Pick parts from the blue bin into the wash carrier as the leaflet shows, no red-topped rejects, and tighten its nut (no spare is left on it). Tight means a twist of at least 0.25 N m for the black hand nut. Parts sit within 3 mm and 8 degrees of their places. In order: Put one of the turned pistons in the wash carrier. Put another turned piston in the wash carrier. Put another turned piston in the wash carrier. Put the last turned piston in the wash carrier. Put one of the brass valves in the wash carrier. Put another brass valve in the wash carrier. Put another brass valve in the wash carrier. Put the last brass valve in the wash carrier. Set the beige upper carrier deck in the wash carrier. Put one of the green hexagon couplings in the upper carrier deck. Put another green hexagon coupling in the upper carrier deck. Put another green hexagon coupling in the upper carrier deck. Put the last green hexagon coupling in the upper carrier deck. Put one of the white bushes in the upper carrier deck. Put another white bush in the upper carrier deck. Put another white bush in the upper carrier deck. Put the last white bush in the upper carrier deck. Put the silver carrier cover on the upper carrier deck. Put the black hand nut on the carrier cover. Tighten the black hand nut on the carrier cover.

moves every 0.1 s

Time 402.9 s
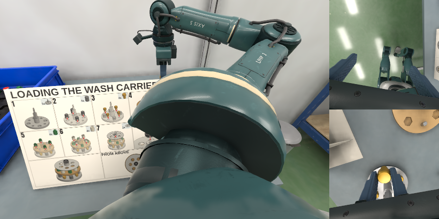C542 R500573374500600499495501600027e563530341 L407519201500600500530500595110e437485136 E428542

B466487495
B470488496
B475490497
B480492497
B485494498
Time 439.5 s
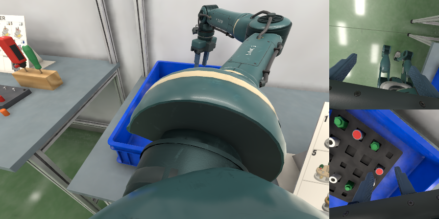C542 R541581419500600500581500559044e560527346 L407519201500600500530500595110e439485137 E428542

R438512526500492500500
R438514526500491500500
R442519524501491500500
R456528518501494500500
R471535512500496500500
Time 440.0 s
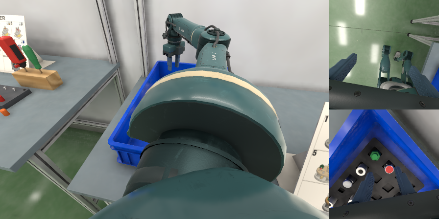C542 R511591432500600500571500570044e534539360 L407520201500600500530500595110e439485137 E428542

R485533507
R494526504501499500500
R500514502
hold
R500500500
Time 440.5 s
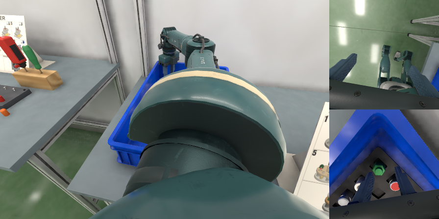C542 R507603434500600500570500572044e528543361 L407520201500600500530500595110e439485137 E428542

hold
R499500500500498500500
R497500497499490500500
R494502494498483500500
R495509494499484500500
